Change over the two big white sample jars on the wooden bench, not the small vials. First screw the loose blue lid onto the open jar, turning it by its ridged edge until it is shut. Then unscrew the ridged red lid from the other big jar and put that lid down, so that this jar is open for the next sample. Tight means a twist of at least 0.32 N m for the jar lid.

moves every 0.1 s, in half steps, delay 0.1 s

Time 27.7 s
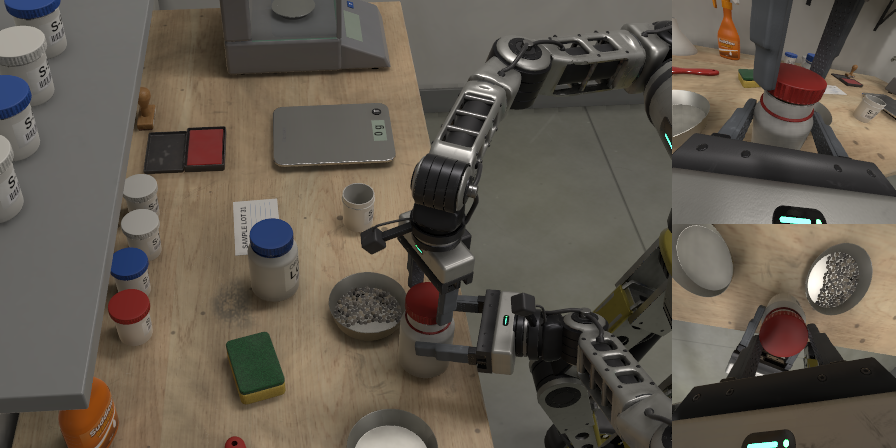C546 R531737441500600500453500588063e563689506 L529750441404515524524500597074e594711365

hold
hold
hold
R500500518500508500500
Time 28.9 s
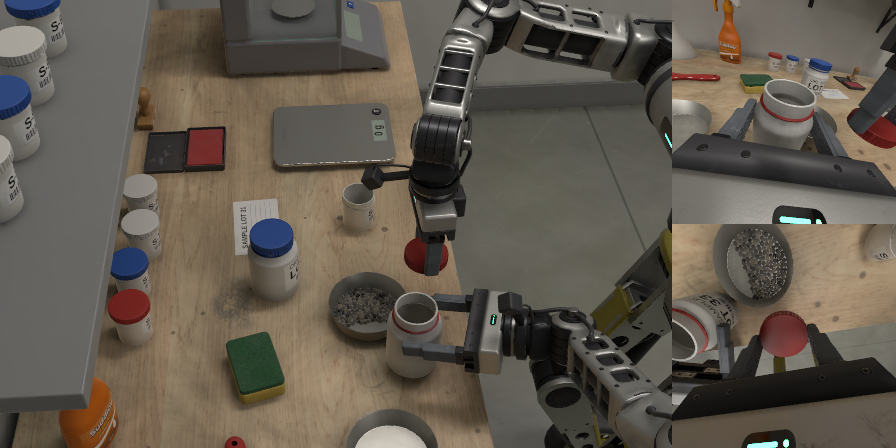C546 R533750475500600500495500600063e556690544 L520747438404515524524500597074e594707364

R503580544502518499500e499532537 L409498469e484486508
R502566521500510500500e497536520 L422508471
R500554509500506500500e497530508 L441516479
R500534500e498514496 L467518488
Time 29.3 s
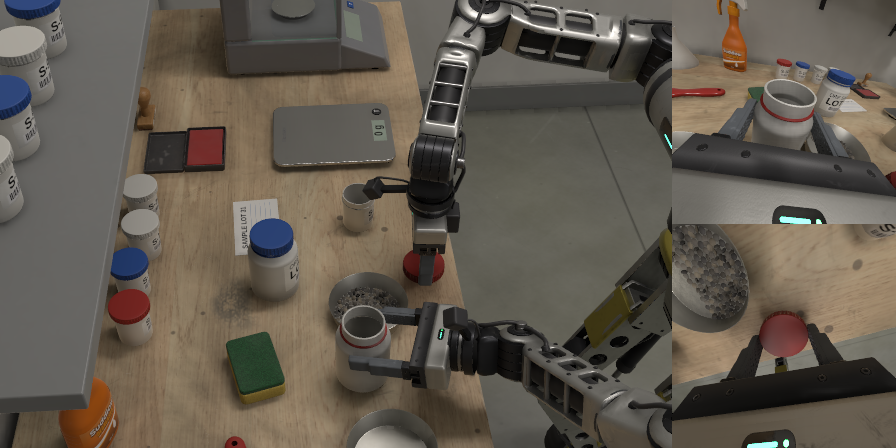C546 R533765481500600500504500600063e555697549 L504748433404516524524500597074e591706366

R501518497 L486514494
R499506498 L497508499
L500504500
hold
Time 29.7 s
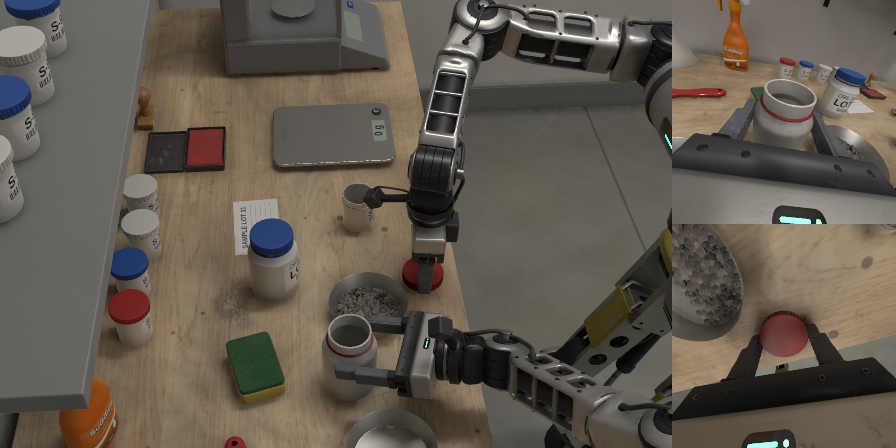C546 R534767481500600500505500600063e555698548 L502750432404515524524500597074e590707367

hold
R498502501500500500517 L500502500500500500536
hold
L500502500
hold
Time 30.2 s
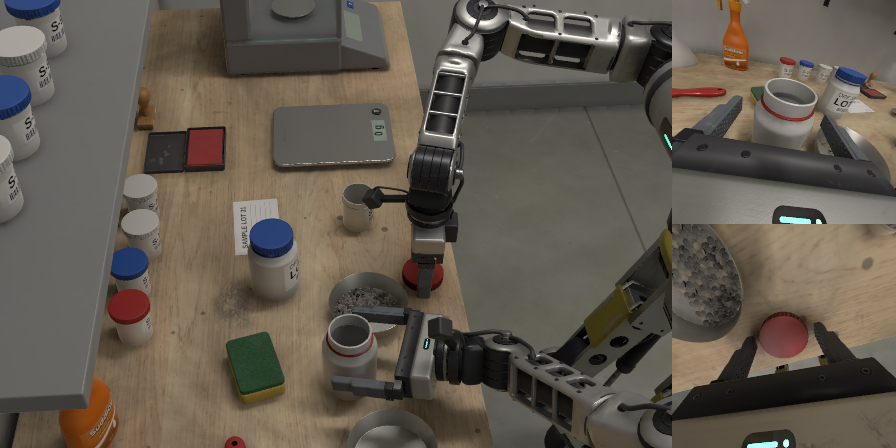C546 R533768481500600500505500600080e555698548 L502751432404515524524500597110e590707367

R502492499 L505498497
R500480500 L516498496
R503458501500500500505 L532494492
R506432503 L552490486
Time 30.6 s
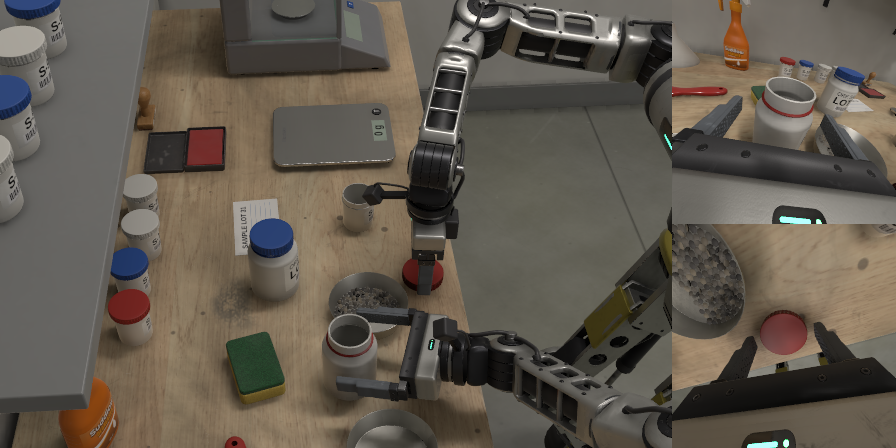C546 R533765481500600500505500600080e555697548 L504750431404515524524500597110e591707366

R513414507500500500510 L568484483
R518406509 L577478480
R517416511500500500505 L578468481
R514440509 L572460482
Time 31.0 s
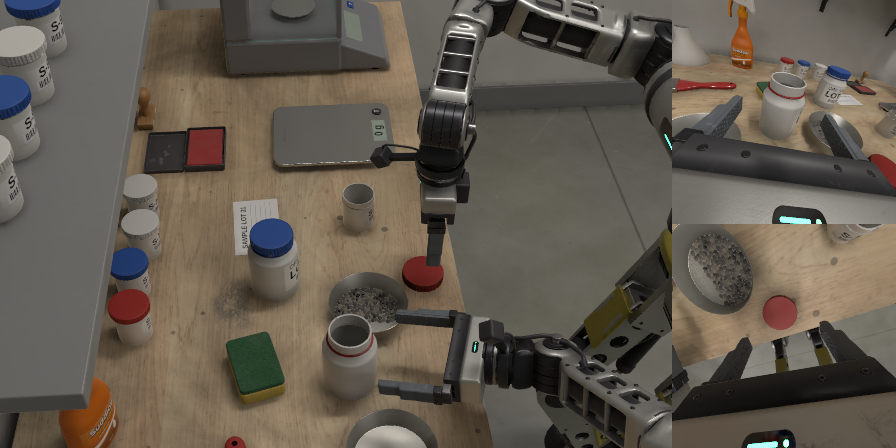C546 R537744483499600500505500600100e558687552 L521745427404515523524500597110e607706357

R507468505 L556460486
R503488501 L538470491
L520482494
L508492498
